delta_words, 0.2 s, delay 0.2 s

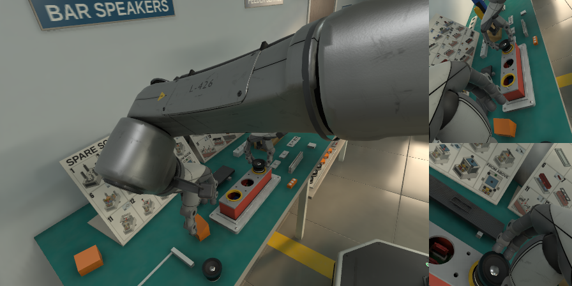R 106 458 659, -4 100 -3, -78 -1 63, 43, tips 14 21 134, 26 80 136, 7 80 136, -11 47 60. L -64 347 333, 0 100 0, -30 0 -95, 66, tips 12 -10 134, 26 -92 135, 7 -92 135, -11 -44 71. Base. Camera 565, -5 49 87, 99 11 0

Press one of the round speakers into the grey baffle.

R right 1 down 4 away 1 tipnear 1 tipleft 1 close 15t501508499i500495499m500497499r500500500 L right 0 open 1t500500500i500500500m500500500r500500500 B500500500
